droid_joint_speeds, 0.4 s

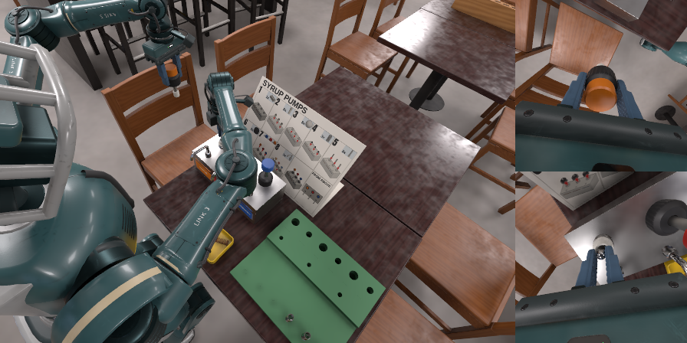R joints 91 -12 -92 47 -88 89 -106, 521 102 157, 0 0 -100, -26 -96 0, 14. L joints 117 52 -101 90 -71 98 139, 481 283 305, 1 -5 -100, -98 -18 0, 44. Torso joints 339. Base. Camera 122 -376 850, 45 35 -82, 69 -72 7

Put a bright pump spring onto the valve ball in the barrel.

[0.00, -0.01, 0.00, -0.01, 0.00, 0.00, 0.00, 0.78, 0.00, 0.00, 0.00, 0.00, 0.00, 0.00, 0.00, 0.70, 0.000, 0.000, 0.000, 0.000]
